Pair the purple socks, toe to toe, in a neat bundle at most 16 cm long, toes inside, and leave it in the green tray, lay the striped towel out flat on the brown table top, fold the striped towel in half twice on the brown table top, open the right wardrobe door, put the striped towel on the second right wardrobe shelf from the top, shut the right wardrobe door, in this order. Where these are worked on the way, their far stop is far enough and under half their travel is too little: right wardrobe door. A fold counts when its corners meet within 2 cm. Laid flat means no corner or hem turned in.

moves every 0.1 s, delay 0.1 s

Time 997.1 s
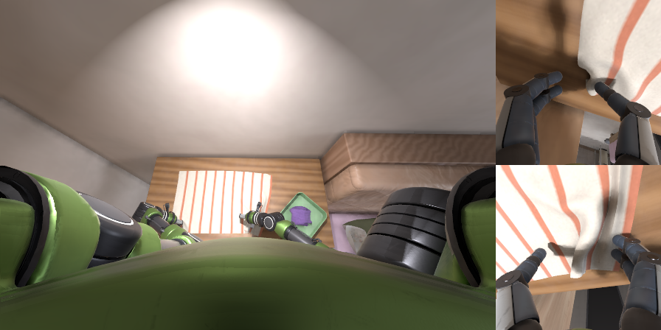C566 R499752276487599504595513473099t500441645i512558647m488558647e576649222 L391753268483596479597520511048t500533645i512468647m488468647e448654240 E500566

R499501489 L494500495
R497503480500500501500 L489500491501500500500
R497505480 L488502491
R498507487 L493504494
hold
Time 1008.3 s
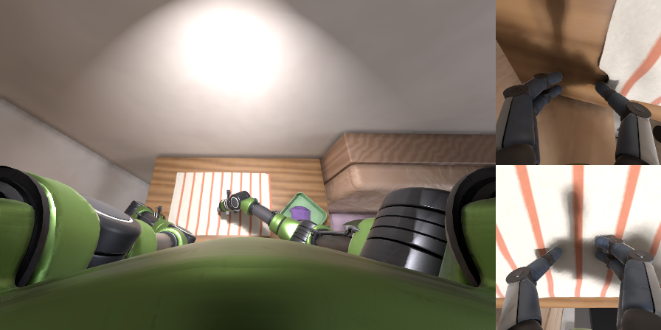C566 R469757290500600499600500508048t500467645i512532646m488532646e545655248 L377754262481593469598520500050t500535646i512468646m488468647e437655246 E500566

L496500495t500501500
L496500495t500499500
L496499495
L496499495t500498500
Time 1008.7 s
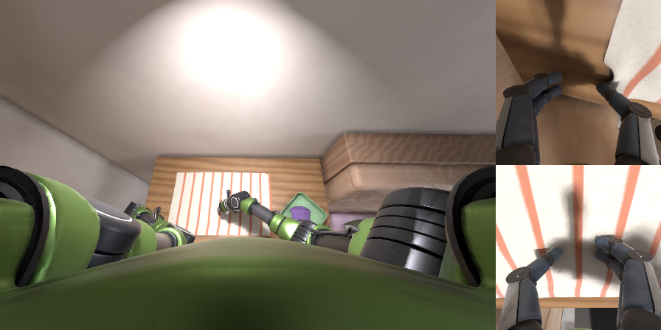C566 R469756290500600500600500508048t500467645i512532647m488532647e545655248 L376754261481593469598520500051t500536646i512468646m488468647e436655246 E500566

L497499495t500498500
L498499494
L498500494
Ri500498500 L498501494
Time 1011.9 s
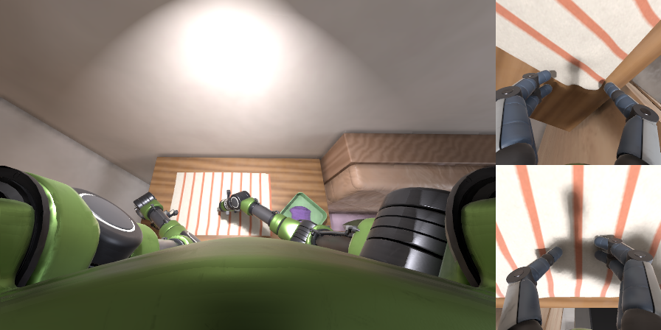C566 R469757290500600500600500508048t500467646i512532646m488532647e545655248 L391748270497600497547498412079t500548646i512452647m488452647e446655240 E500566

Rm500501500 L504513502503513498500
L503513502
L502513501501505499500
Rt500499500 L501514500
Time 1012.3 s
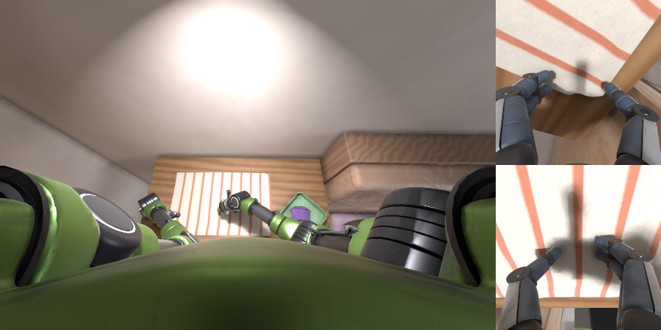C566 R469757290500600500600500508048t500467646i512532646m488532646e545655248 L393752271499600500535500406079t500549646i512452647m488452647e446655240 E500566

Rm500500501 L500513499
L500510499
Ri500500501
hold
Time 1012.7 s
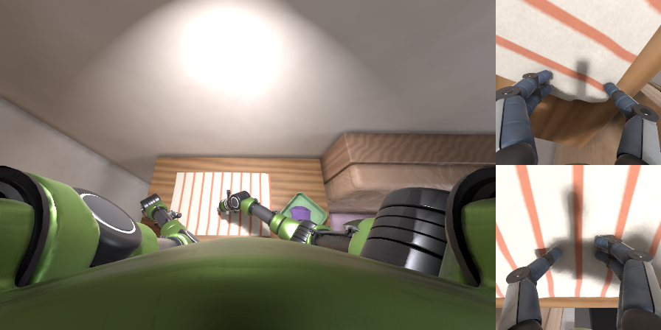C566 R469756290500600499600500508048t500467646i512532647m488532647e545655248 L393756271500600500534500406079t500549646i512452647m488452647e444655241 E500566

hold
Rm500500499
hold
Rt500501500
Ri500501500
hold
R501501499 L501501499
Lm500501500
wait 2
L501502500
hold
Li500500499
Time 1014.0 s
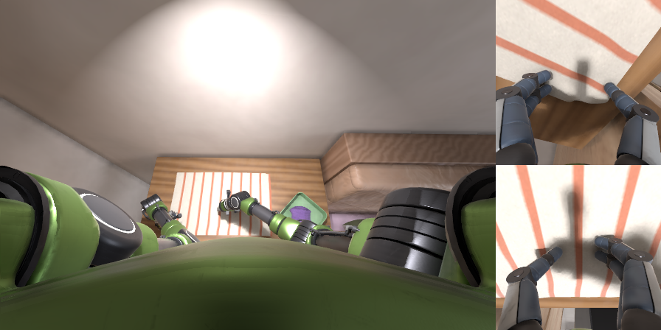C566 R469756290500600500600500508048t500467646i512532647m488532646e545655248 L393756271499600500534500406080t500549646i512452647m488452647e444655241 E500566

Rt500499500 L501501499m500501500
hold
hold
Lt500501500i500500501
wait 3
Ri500501500 L500501501t500491500i500507500m500507500
Rt500501500 L500502502t500482498i500514499m500514499
L499502503t500473496i500522498m500522498
L499501503t500473494i500523497m500523497
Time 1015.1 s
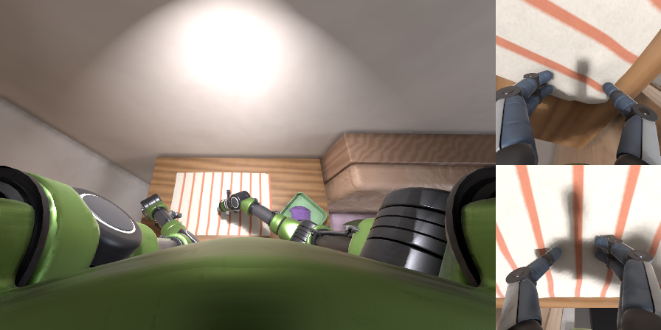C566 R469757290500600500600500508048t500467646i512532646m488532646e545655248 L393756271500600500534500406069t500543645i512456646m488457646e444655242 E500566

L499501503i500519498m500518498
L499501504t500492499i500511499
L499500504t500503502i500500501m500500501
L499500504t500511504i500493502m500493502
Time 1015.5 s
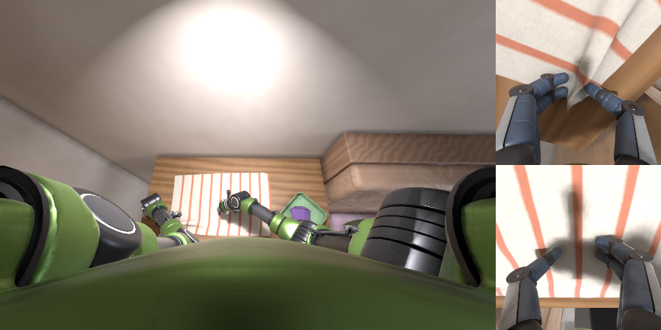C566 R469756290500600499600500508048t500467646i512532646m488532646e545655248 L392757272500600500534500406021t500517640i512479644m488479644e443655242 E500566

L499500504t500517504i500487503m500487503
L499500504t500511503i500490502m500491502
L499501504t500508502i500491502m500492502
L499501503i500493501m500494501
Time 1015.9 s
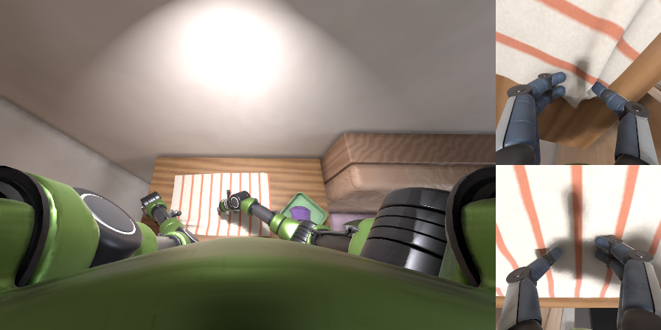C566 R469757290500600500600500508048t500467646i512532646m488532646e545655248 L392756274500600500534500406041t500530645i512472646m488472646e441655243 E500566

Lt500503501m500494501
Rt500500499 L500502501i500495501m500495501
hold
Lt500499500i500499501m500499501
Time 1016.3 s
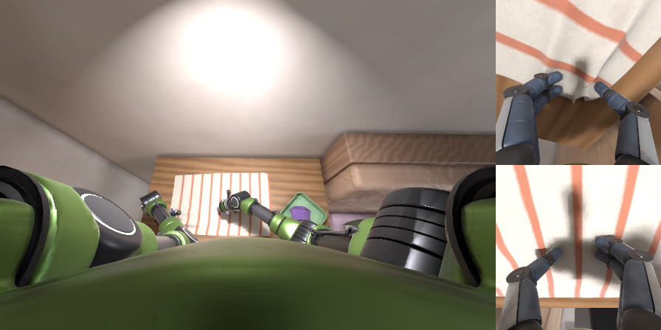C566 R469757290500600500600500508047t500467645i512532646m488532646e545655248 L391756274500600500534500406048t500533646i512468646m488468646e441655244 E500566

Rt500500501i500500501 Lt500495499i500503500m500503500
Lt500491498i500506499m500506499
Lt500490498i500507499m500507499
Lt500495499m500505499
Lt500498500m500503500
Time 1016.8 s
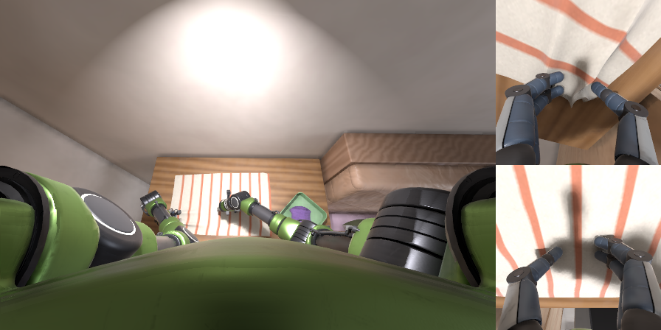C566 R469756290500600500600500508047t500467646i512532647m488532646e545655248 L391756275500600500534500406038t500526644i512472646m488472646e441655244 E500566

Rt500499500 Lm500502501
Ri500501500 Lt500501501m500501501
L500500499500500500500
L500498499i500499501m500500501
L501495498t500502501
L501492498t500508501i500493501m500494501
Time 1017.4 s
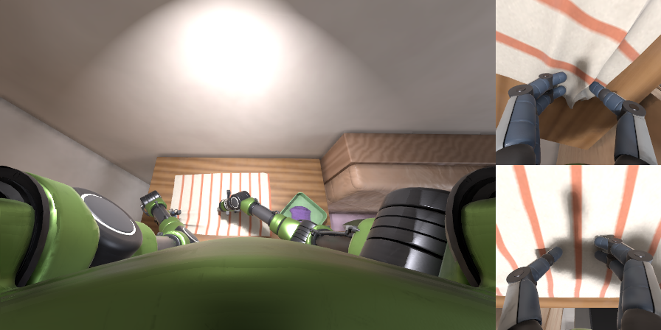C566 R469756290500600500600500508047t500467646i512532646m488532646e545655248 L391756275500600500534500406034t500525645i512474646m488474646e441655244 E500566

L501489499t500509500i500493500m500493500
L505491498500503500500t500507500i500494500
L511494497500509500500
L516497495500515500500
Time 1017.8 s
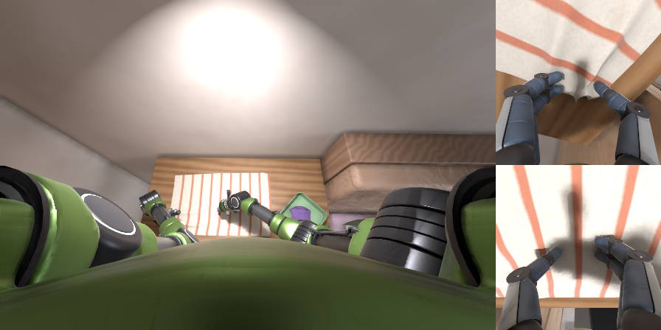C566 R469756290500600499600500508048t500467646i512532646m488532646e545655248 L392754274500600500532500405049t500534645i512468646m488468647e442655242 E500566

L519498495500518500500
L521499494500519501500
L521499494500519501500
Ri500501501 L518500494500516500500
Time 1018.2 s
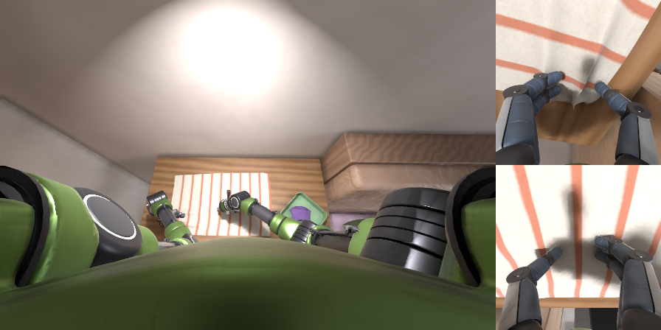C566 R469757290500600499600500508048t500467646i512532646m488532646e545655248 L398753273499600500514500401050t500534645i512467646m488467647e447654238 E500566

Rt500499500
hold
Rt500499499
hold
